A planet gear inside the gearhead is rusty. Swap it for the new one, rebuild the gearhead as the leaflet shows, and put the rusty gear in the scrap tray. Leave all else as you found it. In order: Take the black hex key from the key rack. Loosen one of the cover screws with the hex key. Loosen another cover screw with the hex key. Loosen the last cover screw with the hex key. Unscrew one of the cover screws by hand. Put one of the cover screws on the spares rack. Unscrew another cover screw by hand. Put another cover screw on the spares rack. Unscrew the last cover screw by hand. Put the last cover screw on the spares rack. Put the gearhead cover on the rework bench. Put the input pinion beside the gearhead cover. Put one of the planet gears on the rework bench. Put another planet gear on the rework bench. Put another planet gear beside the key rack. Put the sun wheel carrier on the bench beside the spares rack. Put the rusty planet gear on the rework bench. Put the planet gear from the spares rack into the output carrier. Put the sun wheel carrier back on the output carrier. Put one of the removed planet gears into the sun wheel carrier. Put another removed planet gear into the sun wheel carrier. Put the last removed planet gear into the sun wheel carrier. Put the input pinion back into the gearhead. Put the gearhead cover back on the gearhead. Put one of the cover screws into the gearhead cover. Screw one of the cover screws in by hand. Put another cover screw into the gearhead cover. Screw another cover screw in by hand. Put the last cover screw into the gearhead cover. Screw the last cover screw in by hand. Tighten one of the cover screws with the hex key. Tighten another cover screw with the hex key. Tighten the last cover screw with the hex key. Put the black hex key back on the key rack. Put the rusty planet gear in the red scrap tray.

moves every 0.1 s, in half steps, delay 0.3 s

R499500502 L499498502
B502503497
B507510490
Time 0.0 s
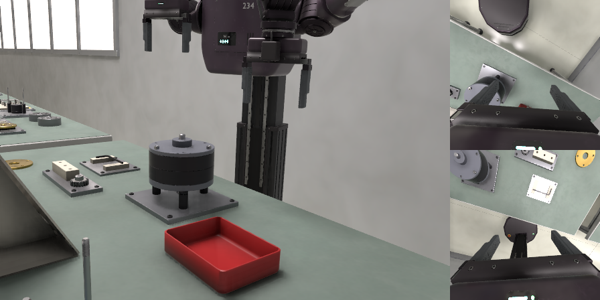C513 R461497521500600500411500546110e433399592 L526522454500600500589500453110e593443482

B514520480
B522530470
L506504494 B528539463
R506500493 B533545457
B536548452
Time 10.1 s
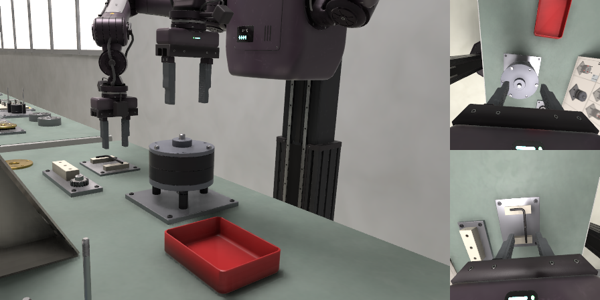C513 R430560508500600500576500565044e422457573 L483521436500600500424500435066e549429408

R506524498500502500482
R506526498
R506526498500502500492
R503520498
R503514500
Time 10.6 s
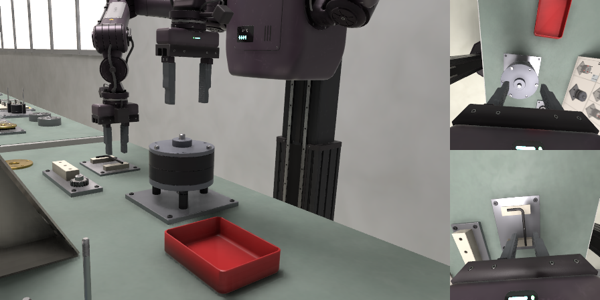C513 R430565507500600500577500564026e421459572 L483521436500600500424500435066e549429408

R503512500
R501510502
R501508502
R503504500498500501503
R503502500
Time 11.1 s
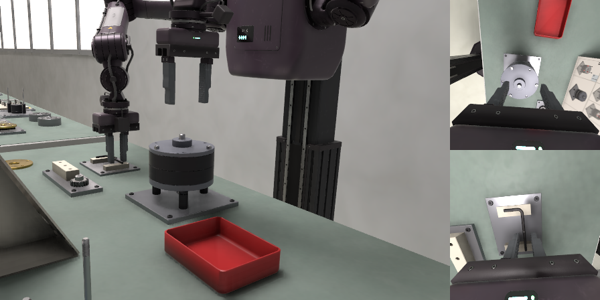C513 R431570507500600500577500564024e421462570 L483521436500600500424499435066e549429408

hold
hold
R503498500500500500496
hold
hold
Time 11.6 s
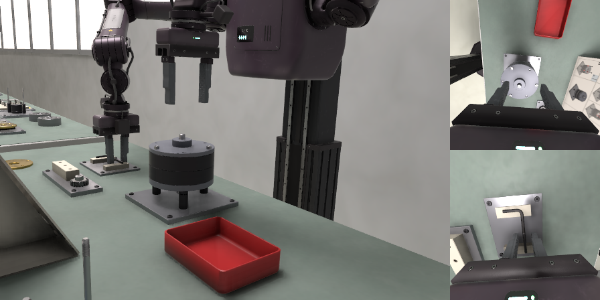C513 R431571507500600500577500564027e421463570 L483521436500600500424500435066e549429408

R501498502500500500473
hold
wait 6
R503488500 L501498504500502500500
R503478500 L501496507500506500503
R503468500 L500492513500510500500
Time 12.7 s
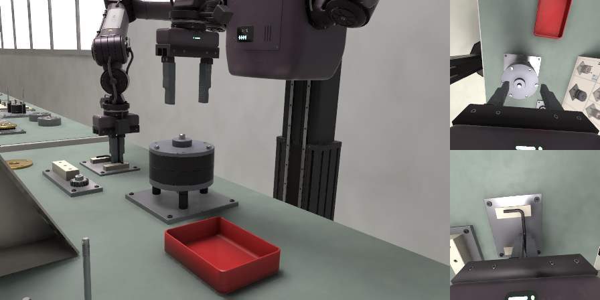C513 R431571507500600500577500564005e421463570 L483521436500600500424500435066e549429408

R503462500501502502500 L500490516500512500496
R503462498501514502500 L498490514500514500500
R506468498500528500500 L497492512500514500492
R507470497500534500500 L496492514500514500500
R506470495500536500500 L497490515500514500500
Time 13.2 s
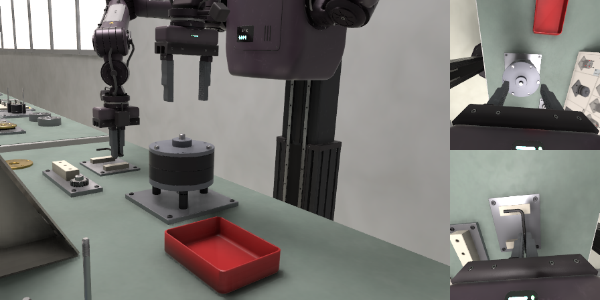C513 R431565507500600500577501563005e421460572 L482520439500600500420500440069e548428409

R505470496500536500500 L500490516501514502500
R506470498502536499500 L500490516501514502497
R507470497500536500500 L498490514500514500507
R507470497500536500500 L496490514500514500500
R506472498500536500500 L497492515500514500500
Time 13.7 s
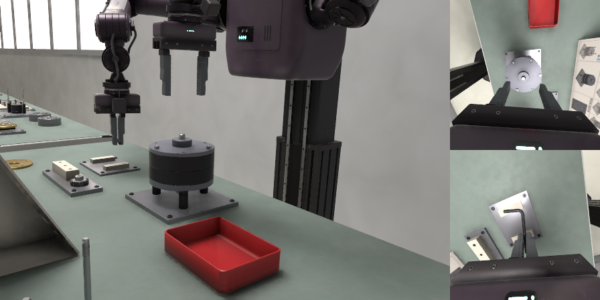C513 R432557506500600500593500537005e422458573 L481517442500600500413500451061e546427411

R507474497502536499500e501484492 L498492514500514500500
R509480495503534498500 L498490514500514500500
R512488496505534496500e497486480 L498490514500514500496e492488512
R512492496505536496500 L498490514500514500500
R512494496505536496500e498486478 L500492516500514500495
